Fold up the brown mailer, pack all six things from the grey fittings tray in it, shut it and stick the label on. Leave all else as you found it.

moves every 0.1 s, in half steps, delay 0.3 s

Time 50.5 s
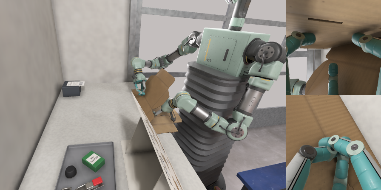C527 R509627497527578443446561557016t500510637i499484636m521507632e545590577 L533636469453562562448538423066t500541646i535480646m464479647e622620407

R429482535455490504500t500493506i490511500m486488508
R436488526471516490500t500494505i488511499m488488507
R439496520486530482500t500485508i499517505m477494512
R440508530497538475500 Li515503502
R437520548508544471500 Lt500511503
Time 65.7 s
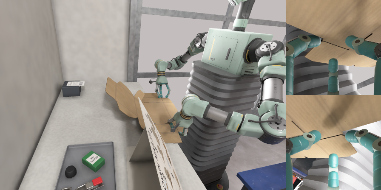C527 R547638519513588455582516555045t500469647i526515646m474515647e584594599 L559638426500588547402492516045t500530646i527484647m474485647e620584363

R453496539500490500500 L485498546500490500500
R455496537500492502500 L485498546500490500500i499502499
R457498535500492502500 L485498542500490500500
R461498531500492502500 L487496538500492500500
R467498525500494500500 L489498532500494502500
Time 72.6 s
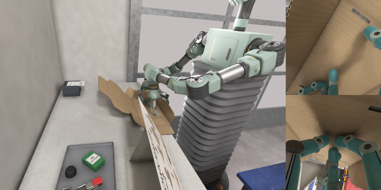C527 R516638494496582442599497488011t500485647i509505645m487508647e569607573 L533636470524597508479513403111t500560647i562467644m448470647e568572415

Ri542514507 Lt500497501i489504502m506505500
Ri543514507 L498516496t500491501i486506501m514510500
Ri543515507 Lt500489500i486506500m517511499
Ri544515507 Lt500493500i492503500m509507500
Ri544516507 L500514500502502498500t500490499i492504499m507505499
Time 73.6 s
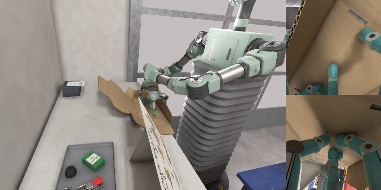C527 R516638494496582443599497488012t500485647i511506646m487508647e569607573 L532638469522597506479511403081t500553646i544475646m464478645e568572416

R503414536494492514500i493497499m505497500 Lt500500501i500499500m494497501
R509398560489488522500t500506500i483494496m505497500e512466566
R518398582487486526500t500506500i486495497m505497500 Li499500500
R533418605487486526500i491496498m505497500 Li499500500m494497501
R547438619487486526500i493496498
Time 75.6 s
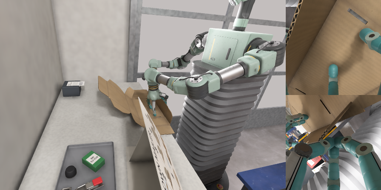C527 R530629528507562422583539539000t500494647i507505647m494505648e593593602 L532638469522597506479510403086t500553647i548473646m462478646e568572416

R471490445522478507500
R484492438510478502500m505497497
R496494430492476498500t500503498
R510498430486474494500t500506497i492495495m508495495
R524500435488474496500t500516490i479487485m520487485
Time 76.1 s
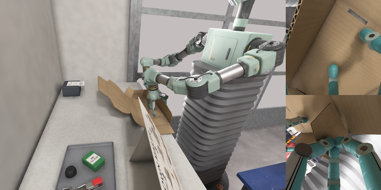C527 R521628520519572433573535559000t500495647i507505647m494505648e571588598 L532637469522597506479510403086t500553647i548473646m462478646e568572416

R531500447494476498500t500527481i468481471m532481470
R535500461498480500500t500531476i464479464m535479463e485514472
R529500475500486500500t500530477m535479464
R522500485t500530477m535478464
R500500504500504500500t500528478i466481466m533480466
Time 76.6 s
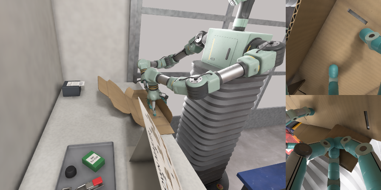C527 R524628507533567434563537569000t500495646i506504646m495504646e561591589 L532638469522597506479510403086t500553647i548472646m461478646e568572416

R475498525500516500500t500522484i472484475m527484475
R463498551506526502500t500516488i479488483m521488483
R464496571512530506500t500510493i487493490m513492490
R484496580522530509500t500503498i495498497m505498497
R502498576528530511500t500501499i497500499m503499499
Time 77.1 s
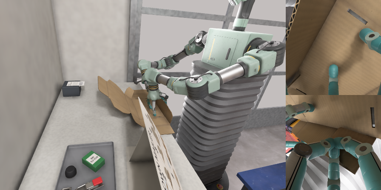C527 R525628507533567434563537569000t500495646i506504646m495504646e561592588 L532638469521598506479510403087t500553647i549472646m461478646e568572416

R511498554524522509500e535480543
Rm503499498
R506498510506506502500i496499498
hold
hold
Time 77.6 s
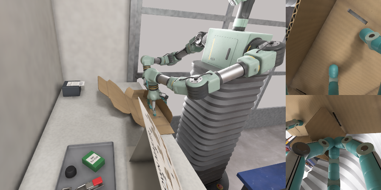C527 R522628521516578439573532560000t500493646i507505647m494505647e568586598 L532638469522597506479510403087t500553647i549472646m461478646e568572416

Rm504498498
hold
R500488512498514500500t500498499i500501499m500501499 L504512498504500496500
R497474530496536502500t500483502i513509502m487509502 L502512498506500492500
R499466548492556502500t500468501i526516501m474516501 L502512498506500490500
R504466562490568504500i528516501m472516501e613520531 L502510498506502488500
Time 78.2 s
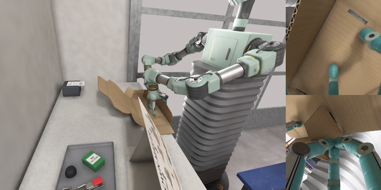C527 R522628522515579440574531559000t500493646i507505647m494505646e570586599 L532638469522597506479510403087t500553647i549472646m461478646e568572416

R510478570490572502500t500480499i520511499e632532519 L504510498506502488500
R516494574490574502500i510505499m490504499e642542501 L504510498506502488500
R520514575490574502500i503501499e646550484 L504512498506500490500
R522530571492574502500t500499500e649556464 L504512498506500492500
R522544563492572502500i500499500
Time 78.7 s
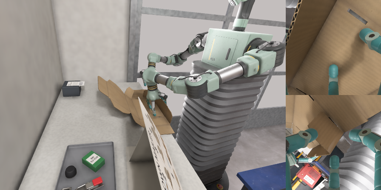C527 R522623531492576435589534528061t500462647i533521648m468521648e587588605 L532637469526596507479512403087t500553647i549472646m461478646e567572417

R519552550492570502500m500499500
R513558536494556502500t500501500
R507560522496534502500
R502552512i499499500m501499500
R498544502
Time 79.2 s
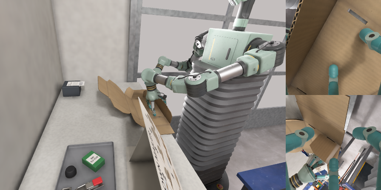C527 R525629545459571443591536478068t500458646i536521647m464522647e616599597 L532637469529596507480514403087t500553647i549472646m461478646e567571418

R484528494
R468512483
R453500477
R445494475
R449480473506500494500
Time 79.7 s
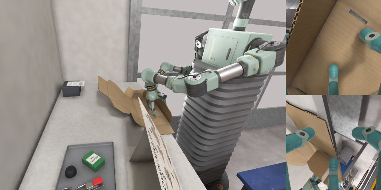C527 R525639548450570449586536464066t500459646i535521647m465521647e623605589 L532637469529596507480514403087t500553647i549472646m461478646e567571418

R459460475514500486500
R471440477516492484500
R483426476512482490500
R491416468506464496500
R495410454502448500500e403442546
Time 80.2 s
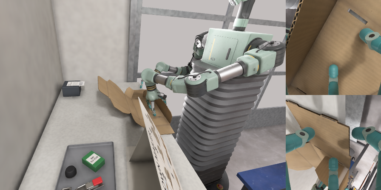C527 R515637544452572450587534466066t500459646i535521647m465520647e610606589 L532637469529596507480514403087t500553647i549472646m461478646e567571418

R499410444500432500500e391436539
R502416434496422500500i498499499
R508426428494416502500i497498499
R512434422490414502500
R516446422488414502500i496498499
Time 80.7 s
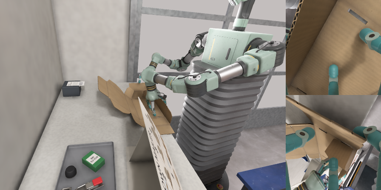C527 R512622536468577445594532491067t500459646i537521647m465520647e591596599 L532637469529596507480514403087t500553647i549472646m461478646e567571418

R520456426486414500500i496498499e389460467
R522468431486432498500e413482458
R522476433486458498500i497497500
R522482433488484496500i497497500
R520488432490500492500
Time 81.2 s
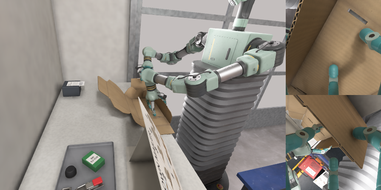C527 R515609521506573432583534544066t500459646i536521646m465520647e568584600 L532637469529596507480514403087t500553647i549472646m461478646e567571418

R512496436497516478500
R501506440503532464500
R489514452511548448500i496497500
R477516465520560436500e483530450
R468518485524566431500e483522458
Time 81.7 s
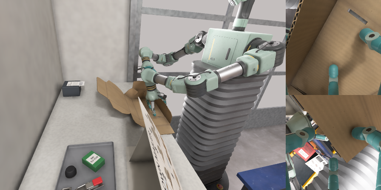C527 R519606508520567429577534554066t500459646i536521646m465520647e560587592 L532637469529596507480514403087t500553647i549472646m461478646e567571418

R462522501524568429500e487518466
R461528521520560436500
R461534537515548450500i501499500
R465550549511536464500t500499500i504500501m499501500
R473568553509528472500i506501501
